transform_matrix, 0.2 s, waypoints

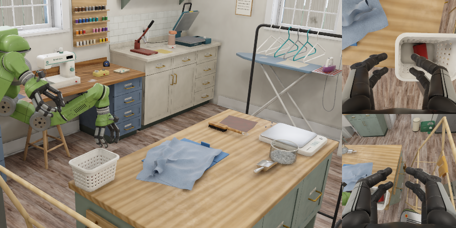R 456 137 1361, 73 24 -64, 20 -97 -14, 28, tips 19 -22 146, 18 22 147, -18 22 147, -18 -22 147. L 376 478 1076, 21 1 -98, 5 -100 0, 50, tips 18 33 147, 18 -33 146, -18 -33 146, -18 33 147. Camera 1706 -711 1924, -58 73 -36, 77 64 5
right matrix: 0.653 0.199 0.731 0.456 0.026 -0.970 0.241 0.137 0.757 -0.138 -0.638 1.361; gripper: 0.028; thumb: 0.019 -0.022 0.146; index: 0.018 0.022 0.147; middle: -0.018 0.022 0.147; ring: -0.018 -0.022 0.147
left matrix: 0.977 0.052 0.209 0.376 0.051 -0.999 0.011 0.478 0.209 0.000 -0.978 1.076; gripper: 0.050; thumb: 0.018 0.033 0.147; index: 0.018 -0.033 0.146; middle: -0.018 -0.033 0.146; ring: -0.018 0.033 0.147

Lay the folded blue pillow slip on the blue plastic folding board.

right matrix: 0.653 0.199 0.731 0.455 0.026 -0.970 0.241 0.138 0.757 -0.138 -0.638 1.361
left matrix: 0.976 0.052 0.211 0.375 0.050 -0.999 0.013 0.481 0.211 -0.002 -0.977 1.048; thumb: 0.018 0.034 0.147
